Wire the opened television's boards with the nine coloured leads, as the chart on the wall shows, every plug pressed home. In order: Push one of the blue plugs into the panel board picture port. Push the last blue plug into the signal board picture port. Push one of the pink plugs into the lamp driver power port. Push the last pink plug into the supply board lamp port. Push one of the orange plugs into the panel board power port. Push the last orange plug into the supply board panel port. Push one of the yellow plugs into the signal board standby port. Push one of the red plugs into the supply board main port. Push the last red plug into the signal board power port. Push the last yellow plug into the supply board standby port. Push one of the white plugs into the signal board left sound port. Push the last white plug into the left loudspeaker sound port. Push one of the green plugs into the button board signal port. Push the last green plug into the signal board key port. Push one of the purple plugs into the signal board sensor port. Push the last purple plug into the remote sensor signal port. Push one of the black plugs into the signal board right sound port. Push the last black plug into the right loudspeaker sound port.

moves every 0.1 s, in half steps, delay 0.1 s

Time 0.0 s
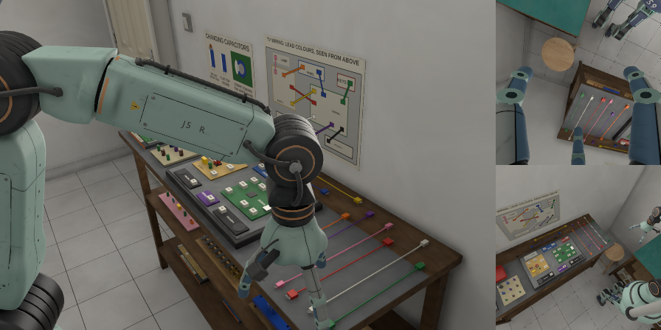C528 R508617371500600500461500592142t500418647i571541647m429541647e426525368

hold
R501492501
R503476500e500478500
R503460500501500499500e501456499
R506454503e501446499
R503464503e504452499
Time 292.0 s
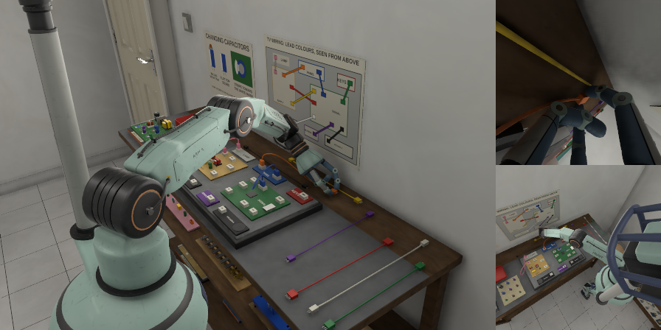C528 R551681538553570453553429453032t500528602i518511647m481511647e479596502

Ri493496500m508495500
Ri492496500m509495499
hold
Ri496496499m506494498
Ri498496499m501495499
Ri499496499
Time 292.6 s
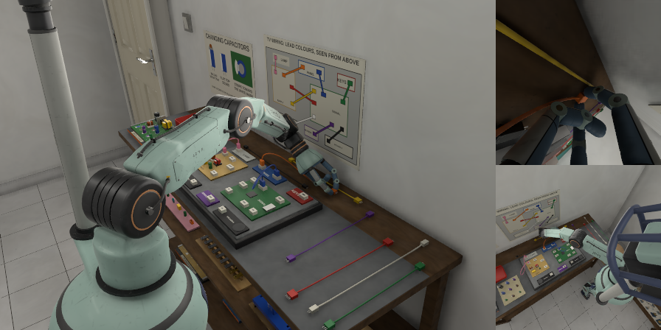C528 R551681538553570453552429453027t500528602i515510648m485510648e479596502

Ri500496499m500495499
hold
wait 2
R500502500
R500498500
hold
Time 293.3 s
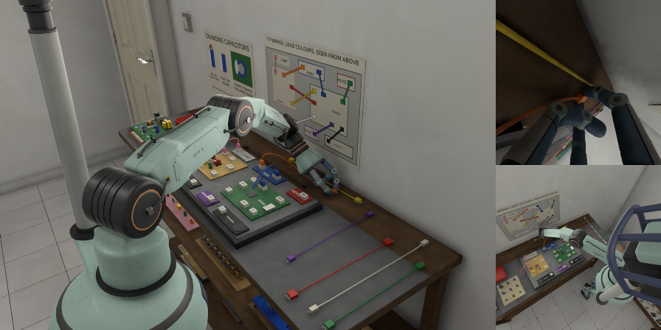C528 R551681538553570453553429453027t500528602i516509648m485509648e479596502

Ri498498499m501497499
Ri496498499m504497499
Ri494497499m505497499
Ri498500499m502500499
Ri486493492m514492492
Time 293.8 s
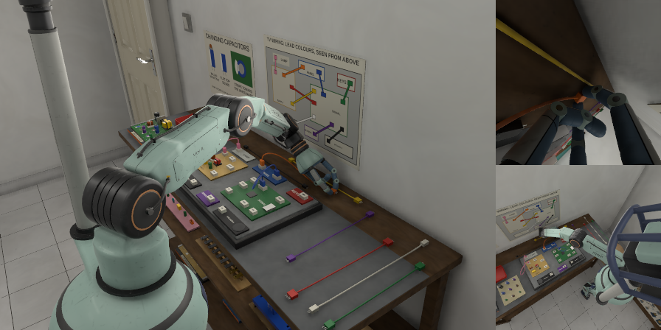C528 R551681538553570453553429453025t500528602i515507648m485508648e479595502

hold
Ri486493493m513493493
Ri488496495m513495494
hold
hold
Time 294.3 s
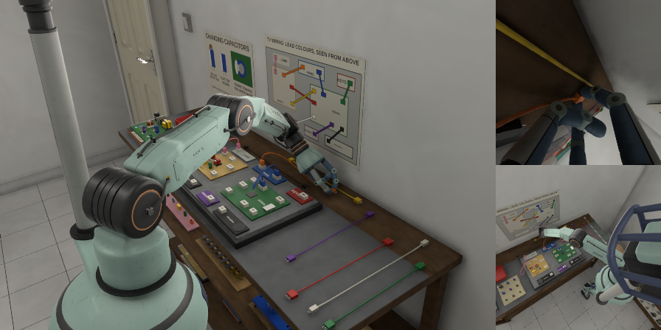C528 R551680538553570453553429453022t500528602i513505646m486506647e479595502

hold
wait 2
R499480498
R498454497503502498500
R488428504515510487500
R475418513526516478500
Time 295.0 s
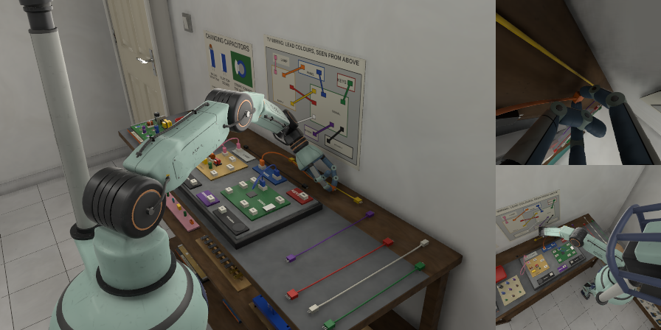C528 R551677538553570453552429453022t500528602i513504646m486504647e478590501

R461416528538520470500
R448426538545522467500
R440442543549522472500
R440454546551522475500
R442464549554524476500
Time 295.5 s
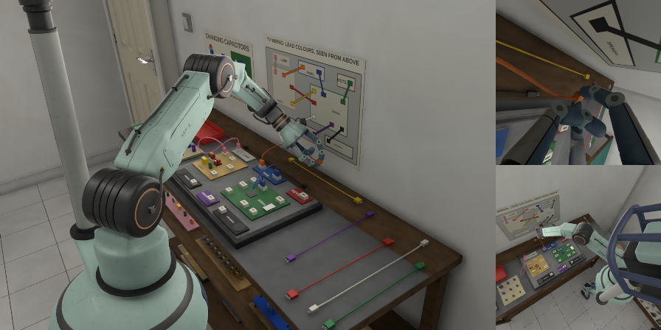C528 R539655546565570469523443421022t500528602i513503646m486504647e468566499

R446472549555522480500
R445476550558522485500
R444480545559522489500
R444484545557522493500
R444488548558522495500
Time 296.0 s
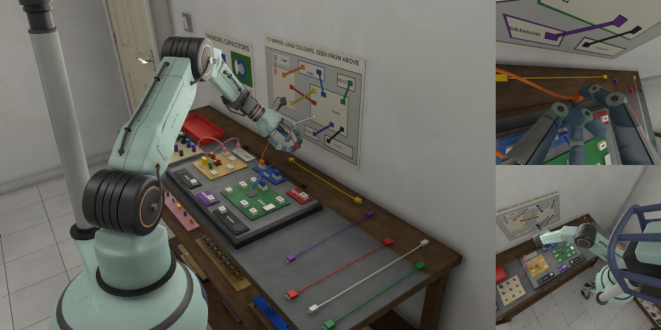C528 R524647560573568491497490401022t500528602i513503646m486504647e458555497

R441492548559522499500
R438494545560522504500
R436498541559522509500
R432500539558522512500
R428502540556522516500
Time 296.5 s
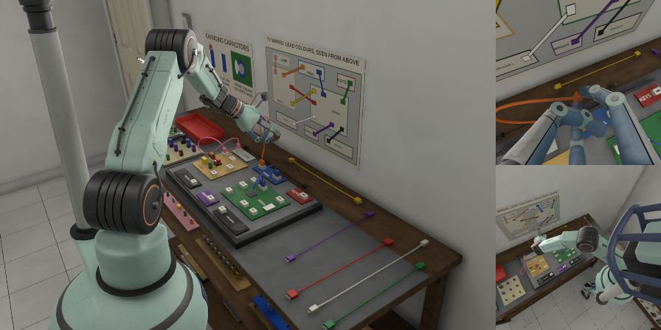C528 R507645573572568514476543413022t500528602i513503646m486504647e449550497

R422508539554522520500
R413516536553522526500
R411526530548520529500
R420540519537518527500
R437554506524514522500
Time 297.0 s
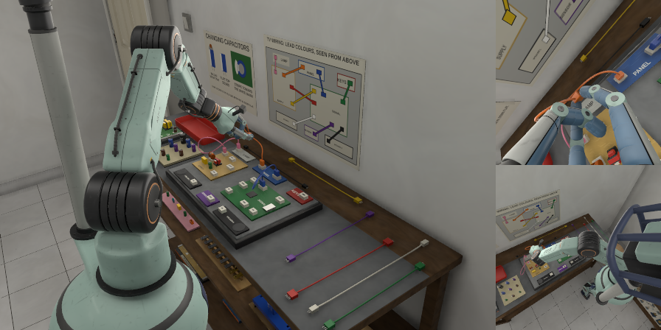C528 R487648583565569533452570447022t500528602i513503646m486504647e441548497

R462552503511508515500
R483542500501502504500
R494526499
hold
hold
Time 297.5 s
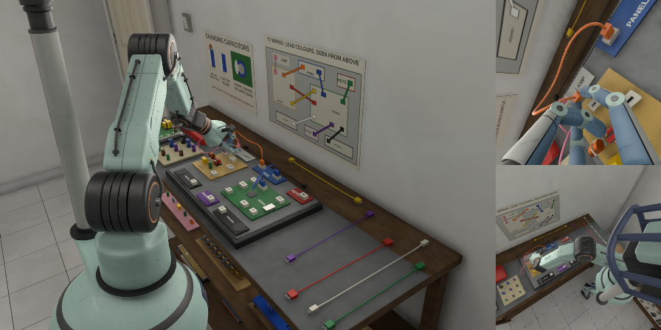C528 R474660585559572537439569462022t500528602i513503646m486504647e438553501

hold
R492504496498500504500
R483508493496500505500
R479508491
R479508491497500502500
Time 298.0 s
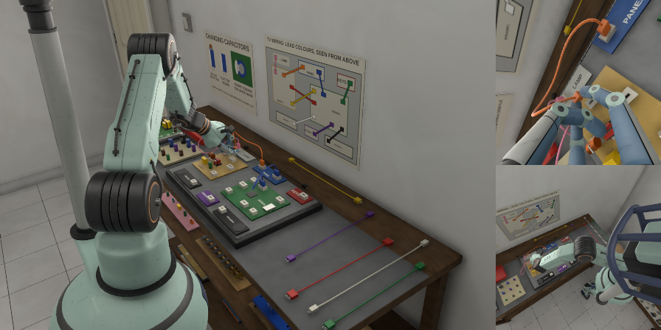C528 R473661584557574536437568461022t500528602i513503646m486504647e437553501

R486504495
R496502501500500503500
R500500500
hold
R500500500
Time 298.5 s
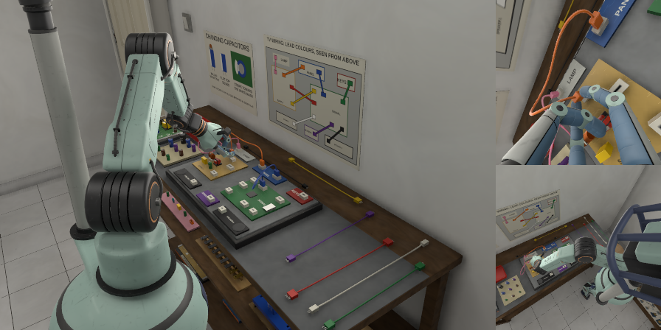C528 R470662583556575535436566460022t500528602i513503646m486504647e436553501

R498500501499500498500
R498502501499498498500
R500502500499498498500
R500502500499498498500
R500506503
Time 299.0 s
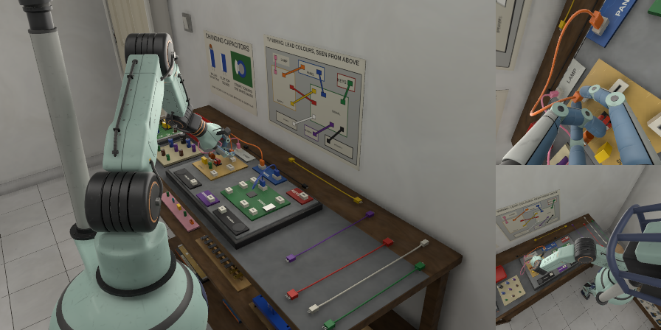C528 R470663583556575535437566459022t500528602i513503646m486504647e436553501

R500510503499500498500
R501510504
R501508504
R501506504
R499506506
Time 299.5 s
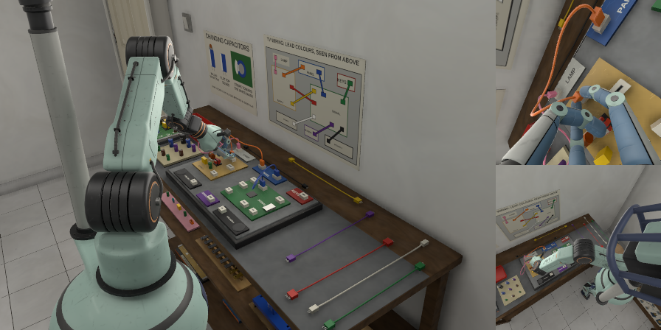C528 R470665584557575535438566458022t500528602i513503646m486504647e436555502

R498508501
R499510498
R502510499
R502510499
hold
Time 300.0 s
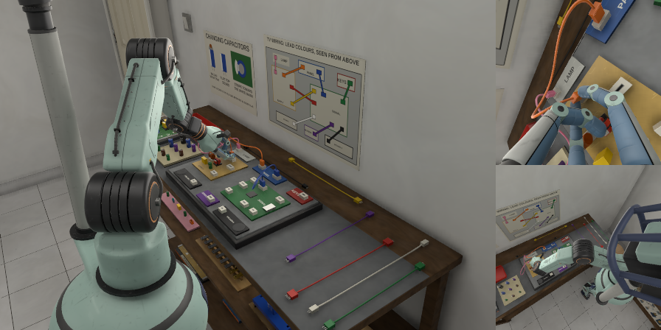C528 R469666585557574535438567459021t500528602i513500645m486502647e436556503

hold
hold
R503496500
R504490499
R503492500
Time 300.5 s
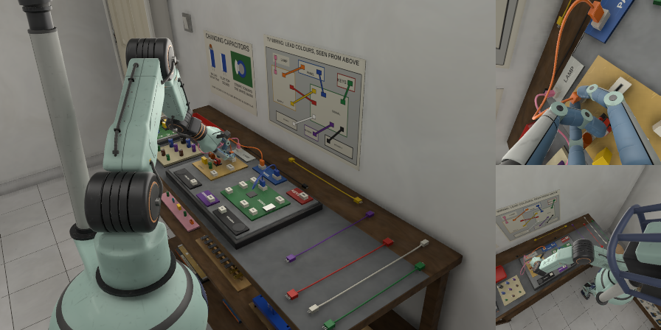C528 R469666584557575535438567459021t500528602i513500645m486502647e435556503

hold
R500498500
hold
R500500500501500502500
R499498498510502507500
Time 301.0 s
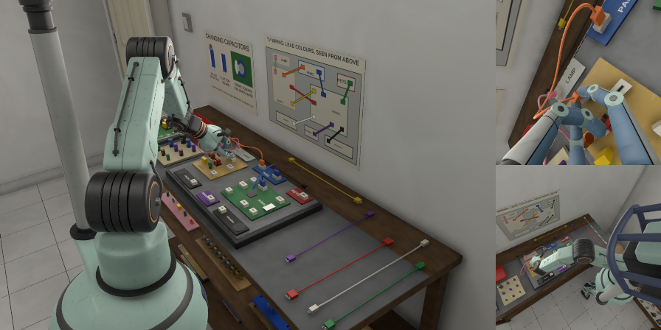C528 R470665584556575535438566459021t500528602i513501646m486503647e436555502

R499498496519502513500
R499500496513502511500
hold
R500504503
R499506506
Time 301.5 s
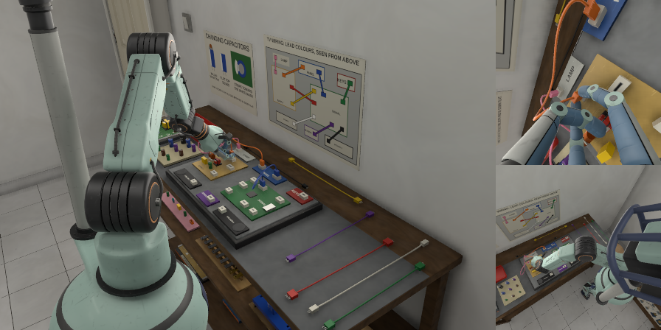C528 R469665584552575541433565466021t500528602i513501646m486503647e437553500

R499506506
R501506504
R500510503
R500512500
R500510500
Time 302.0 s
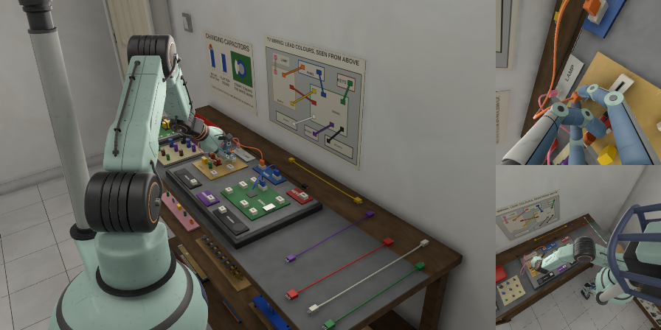C528 R469666585552575541433565466021t500528602i513500645m486503647e437554501

R503510500
R503508500
hold
hold
hold
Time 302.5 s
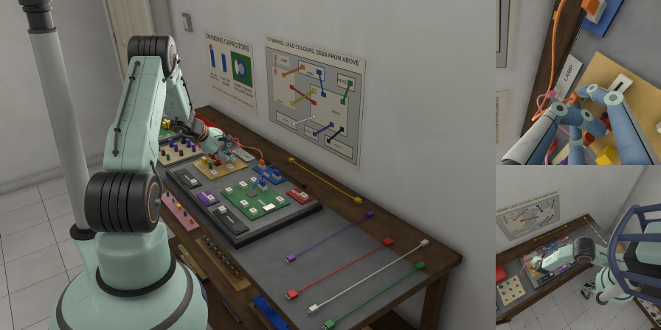C528 R469667585552575541433566466021t500528602i512499644m486502646e437554502

R501510502
R504514502
R504516502
R504514502
hold
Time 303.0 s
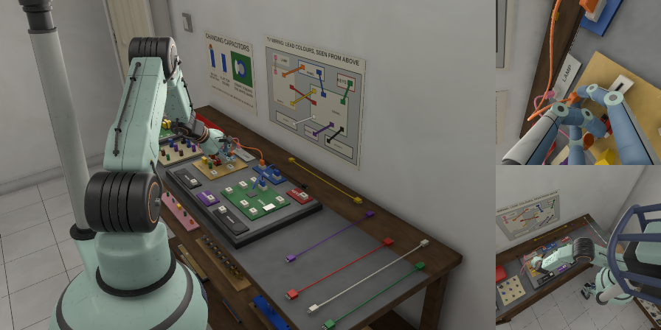C528 R469668585552575541433566466020t500528602i513499645m487501646e437555502

R503510500
hold
hold
Ri506504499m494504499
hold
Ri506504499m494504499
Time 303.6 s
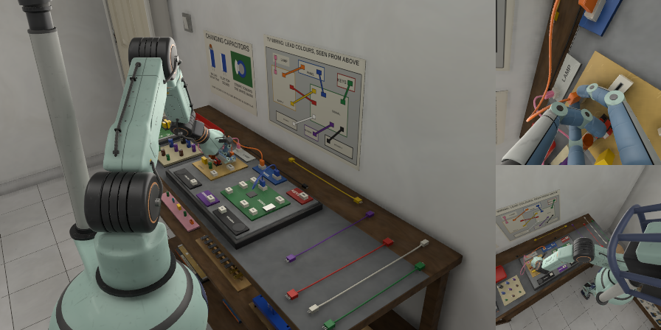C528 R469668585552575541433566466022t500528602i514499643m485501644e437556502

Rt500500498i506505499m494506500
Rt500500497i507507501m494504501
Ri508510503m497502501
Ri511511506m497501503
Ri510511505m500500503
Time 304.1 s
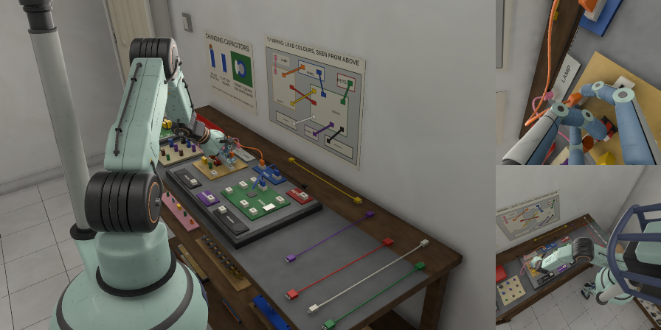C528 R470669585552575541433565465031t500528600i519502641m478506645e438556503

R499504498t500500501i509510505m500499502
Ri509511504m502499499
Rt500500502i508510504
Rt500500502i507510504
R499504496i506509504
R499494496i506509503
R498484497
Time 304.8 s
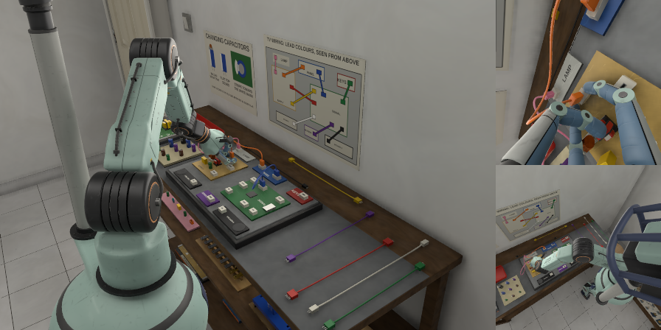C528 R470669585552575541433565465033t500528602i523504645m479505646e438556502

R499478498498500497500
R503478500493500493500i503505501
R504478499491502491500i502503501m501502500
R503480500491502491500m502504501
R502486499494500495500m502504501
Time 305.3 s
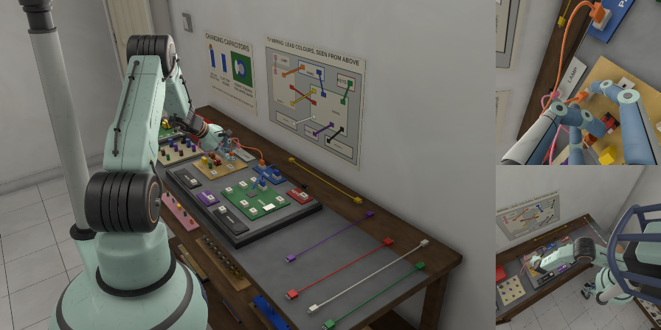C528 R470663585555575537435566462038t500528602i529513648m479505646e437554501

Rm502503501
R500500500
Rm501501500
Ri494503500m506498501
Ri493500501
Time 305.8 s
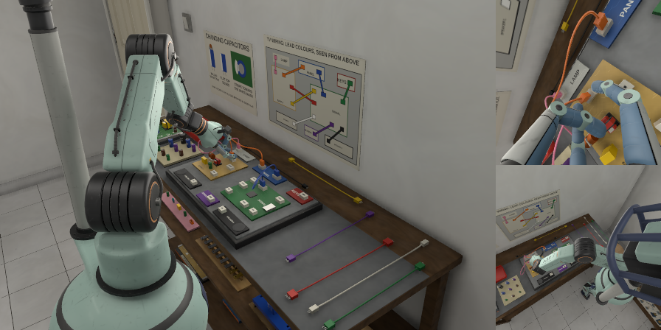C528 R470662585557574535437567461039t500528602i529514648m481510647e436553501

Ri494498501m506497500
Ri494495500m507497499
Ri493494499m508497498
Ri492495498m508497498
Ri492495498m509497497
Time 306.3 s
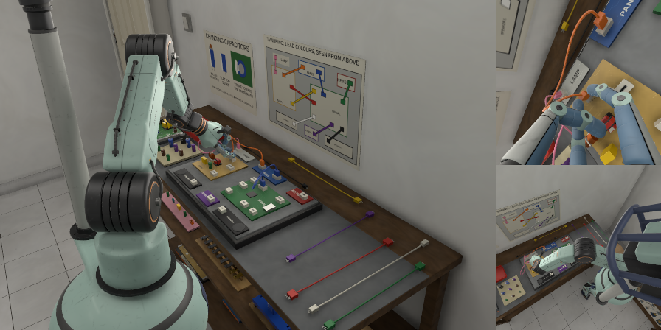C528 R470662585557574535437567461027t500528602i519511649m489506647e436553501

Ri492495498
Ri492496498m506499498
Ri492497498
Ri491498498
Ri491498498
